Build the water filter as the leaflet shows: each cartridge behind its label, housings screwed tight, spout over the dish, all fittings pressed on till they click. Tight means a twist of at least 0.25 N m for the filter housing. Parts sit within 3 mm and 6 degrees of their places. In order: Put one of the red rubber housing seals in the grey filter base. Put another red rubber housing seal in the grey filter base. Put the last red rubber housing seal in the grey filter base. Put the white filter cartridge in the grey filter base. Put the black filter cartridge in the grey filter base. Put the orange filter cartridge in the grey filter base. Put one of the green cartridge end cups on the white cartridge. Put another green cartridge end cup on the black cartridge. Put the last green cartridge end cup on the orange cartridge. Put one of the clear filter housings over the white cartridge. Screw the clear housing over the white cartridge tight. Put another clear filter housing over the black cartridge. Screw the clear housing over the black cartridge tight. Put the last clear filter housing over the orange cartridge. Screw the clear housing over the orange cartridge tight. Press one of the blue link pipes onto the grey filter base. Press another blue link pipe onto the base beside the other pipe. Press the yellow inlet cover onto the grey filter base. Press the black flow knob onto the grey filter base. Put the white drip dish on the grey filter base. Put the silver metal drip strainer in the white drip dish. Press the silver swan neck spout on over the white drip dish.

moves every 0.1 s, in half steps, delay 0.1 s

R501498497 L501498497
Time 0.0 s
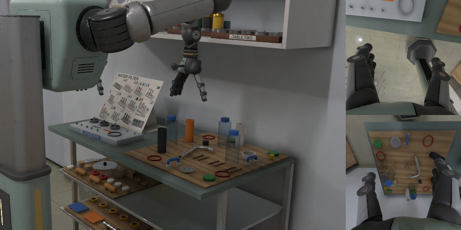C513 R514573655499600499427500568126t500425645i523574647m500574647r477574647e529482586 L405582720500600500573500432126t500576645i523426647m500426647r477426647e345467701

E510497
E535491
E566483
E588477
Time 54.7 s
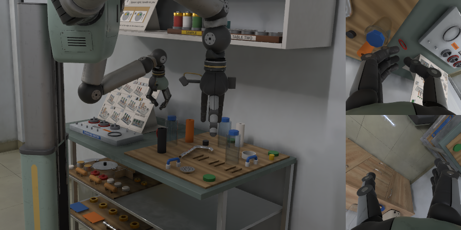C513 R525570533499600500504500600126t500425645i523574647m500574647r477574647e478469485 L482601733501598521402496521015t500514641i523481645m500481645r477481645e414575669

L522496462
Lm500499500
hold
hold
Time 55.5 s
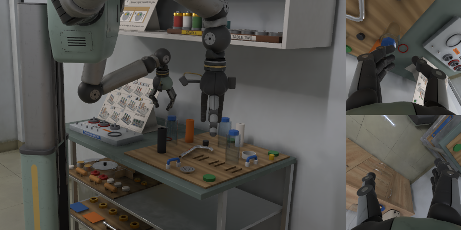C513 R525570532499600500504500600126t500425645i523574647m500574647r477574647e478469485 L487599728502598521401500513039t500529645i523472646m500472647r477472647e413575670

L487512545499428487500t500512500i500488500m500488500r500488500
L493526544499428492500t500511500i500490500m500490500r500489500
L500542544496428492500i500493500m500493500r500493500
L506556543493428493500
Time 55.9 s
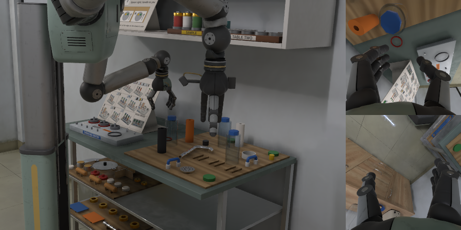C513 R525570532499600500504500600126t500425645i523574647m500574647r477574647e478469485 L485603737499598521409507460064t500541645i523460646m500460647r477459647e414575676

L507568545490426493500
L509574546489426492500
L510580544490428490500
L511580543490430490500
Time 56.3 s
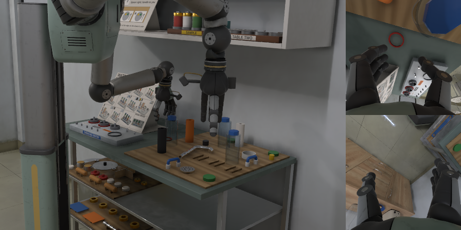C513 R525570533499600500504500600126t500425645i523574647m500574647r477574647e478469485 L487619747495599510444506417069t500544645i523457646m500457647r477457647e422576681

L512576538490438490500
L513568529491450491500
L510560517495462494500
L508546506498476496500
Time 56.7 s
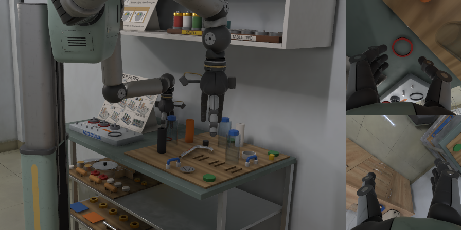C513 R525570533499600500504500600126t500425645i523574647m500574647r477574647e478469485 L490634754498600502482501402069t500544645i523457646m500457647r477457647e436576682

L504524501500488497500
L500506500
hold
hold
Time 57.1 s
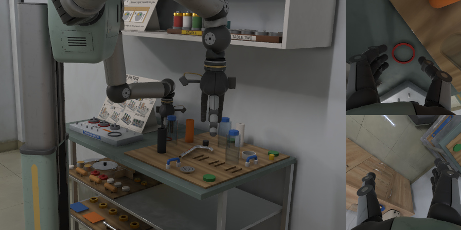C513 R525570532499600500504500600126t500425645i523574647m500574647r477574647e478469485 L491640754500600500494500400069t500544645i523457646m500457647r477457647e440576681

hold
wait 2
L497502500
L496506499501498498500
L496508499
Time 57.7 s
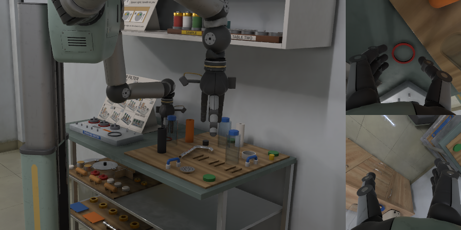C513 R525570532499600500504500600126t500425645i523574647m500574647r477574647e478469485 L491640754500600500494500400069t500544645i523457646m500457647r477457647e440576681

L497508500
L497510500
L497510500
L497510500
